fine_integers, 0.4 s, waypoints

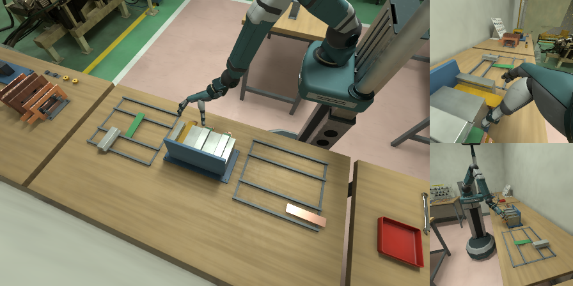R 544 383 116, 7 63 -77, 100 -8 2, 96, tips 15 -12 123, 21 106 124, 4 106 125. Base. Camera 266 860 842, 17 -47 -87, -95 -33 -1
54439,38332,11592,-19024,-17744,-7073,9600,1522,-1229,12298,2117,10580,12415,406,10645,12527,0,0,0

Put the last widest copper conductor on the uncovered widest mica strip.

52613,40092,14767,-18495,-18947,-6529,7500,1528,374,12429,2117,8982,12514,406,9326,12530,-1,0,2
